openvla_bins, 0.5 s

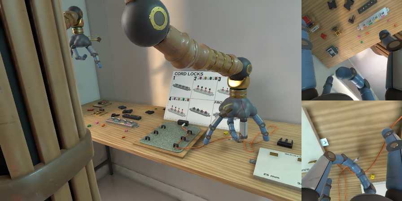R 340 157 752, 8 96 27, 3 -27 96, 0, tips 0 -9 163, 117 0 177, 0 10 163, -117 0 176. L -392 -202 1105, 8 96 27, 93 3 -36, 195, tips 0 110 179, 144 0 159, 0 -110 179, 26 0 114. Base. Camera 419, -8 -96 -27

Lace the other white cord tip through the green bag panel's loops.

101 133 118 126 115 125 0 128 128 128 128 128 128 128 128 128 128 128 128 128 128 128 128 128 128 255 128 128 128 128 128 128 128 128 128 128 128 128 128 128 128
